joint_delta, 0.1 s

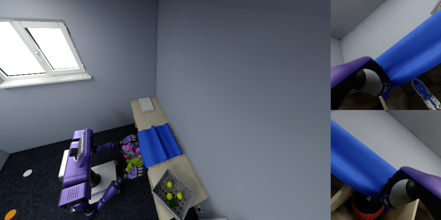R joints 10 12 -23 127 -53 -33 54, 797 -218 638, 87 0 -49, 49 0 87, 3, tips 27 71 218, 38 99 221, 7 100 219, -22 92 213, -48 95 191. L joints 8 12 -16 128 -44 -27 48, 797 270 637, 87 0 -50, -50 -1 -87, 0, tips 27 -84 214, 37 -112 219, 7 -109 220, -22 -106 213, -48 -109 191. Torso joints 153. Camera 765 -797 2450, 31 64 -70, 93 -37 8

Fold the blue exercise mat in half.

R492503497535502487483497t502528489i498478492m500494497r500500500 L493513496535501484499499t503482492i499513496m500509497
